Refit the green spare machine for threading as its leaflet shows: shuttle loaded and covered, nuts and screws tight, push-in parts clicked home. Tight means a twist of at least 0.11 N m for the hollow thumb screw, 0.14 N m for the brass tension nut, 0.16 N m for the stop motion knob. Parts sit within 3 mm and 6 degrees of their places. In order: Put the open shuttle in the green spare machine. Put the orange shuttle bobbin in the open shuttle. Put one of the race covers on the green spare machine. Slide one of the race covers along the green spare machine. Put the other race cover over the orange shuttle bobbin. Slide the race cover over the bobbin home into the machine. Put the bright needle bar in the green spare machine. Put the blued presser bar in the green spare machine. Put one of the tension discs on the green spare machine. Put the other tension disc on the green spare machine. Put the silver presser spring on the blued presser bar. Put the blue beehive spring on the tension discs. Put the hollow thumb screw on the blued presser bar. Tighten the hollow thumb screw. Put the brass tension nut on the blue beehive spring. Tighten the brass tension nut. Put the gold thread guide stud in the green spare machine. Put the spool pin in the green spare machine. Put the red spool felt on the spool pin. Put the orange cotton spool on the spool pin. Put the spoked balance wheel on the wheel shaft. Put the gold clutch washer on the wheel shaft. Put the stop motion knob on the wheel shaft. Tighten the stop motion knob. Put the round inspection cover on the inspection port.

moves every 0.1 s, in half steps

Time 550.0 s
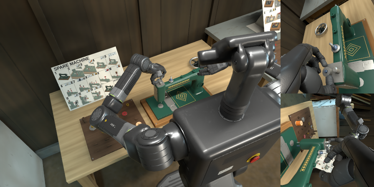C548 R562690449446568549422481440010t515529624i515564625m506543575r490540566l478539559e664677396 L506701449501600500430501428011t519471606i518436608m506455569r490459563l478459556e445676371

Lt499493498i501508498
hold
Lt498493498i502506498
Lt497493498
Lt496492497i504507497
Lt496492497i504507497
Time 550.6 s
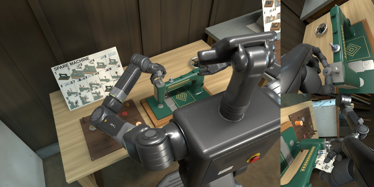C548 R562690449446568549422481440010t515529624i515564625m506543575r490540566l478539559e664677396 L505701449501600500430501428008t515470607i520438608m506455569r490459563l478459556e445676371

Lt496491497i503508497
Li502508497
hold
Lt498498500i503501500
Lt497501500i503498500
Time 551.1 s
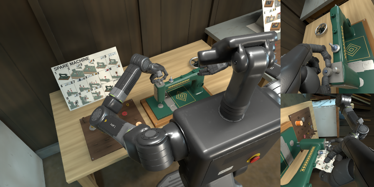C548 R562690449446568549422481440010t515529624i515564625m506543575r490540566l478539559e664677396 L506701449501600500430501428005t509468607i527441608m506455569r490459563l478459556e445676371

Lt496502500i503496500
Lt499502499i500495500
Lt505503499i495495500
Lt511503500i490496500
Lt512502500i489497500
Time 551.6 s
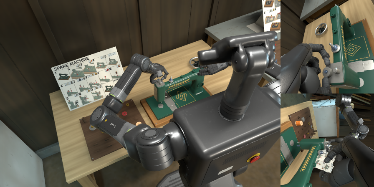C548 R562691449446568549422481440010t515529624i515564625m506543575r490540566l478539559e664677396 L506701449501600500430501428012t511472606i524435608m506455569r490459563l478459556e445676371

Lt508500500i493501500
Lt504496499i498505499
Lt501493498i501509498
Lt500492498i501509498
Lt498493498
